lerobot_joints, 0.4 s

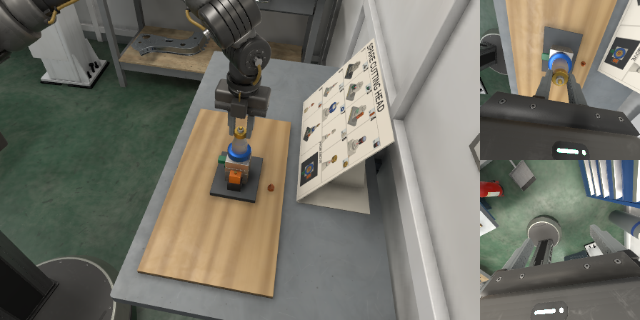R joints -33 138 46 113 -74 36 150, 453 -358 307, 0 0 -100, 0 -100 0, 110. L joints 123 39 -135 85 -69 27 48, 569 415 189, 0 0 -100, 99 13 0, 29. Torso joints 769. Camera 741 -115 719, -20 63 -75, 94 35 5
{"right_j1.pos": -32.6, "right_j2.pos": 138.0, "right_j3.pos": 45.7, "right_j4.pos": 113.1, "right_j5.pos": -74.2, "right_j6.pos": 35.8, "right_j7.pos": 149.9, "right_grip.pos": 100, "left_j1.pos": 123.3, "left_j2.pos": 38.9, "left_j3.pos": -135.2, "left_j4.pos": 85.0, "left_j5.pos": -69.5, "left_j6.pos": 27.0, "left_j7.pos": 48.2, "left_grip.pos": 27, "t1.pos": 768.8}

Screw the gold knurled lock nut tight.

{"right_j1.pos": -32.6, "right_j2.pos": 138.0, "right_j3.pos": 45.6, "right_j4.pos": 113.1, "right_j5.pos": -74.2, "right_j6.pos": 35.9, "right_j7.pos": 149.8, "right_grip.pos": 100, "left_j1.pos": 123.6, "left_j2.pos": 38.9, "left_j3.pos": -135.6, "left_j4.pos": 85.1, "left_j5.pos": -69.3, "left_j6.pos": 27.3, "left_j7.pos": -5.3, "left_grip.pos": 19, "t1.pos": 768.2}
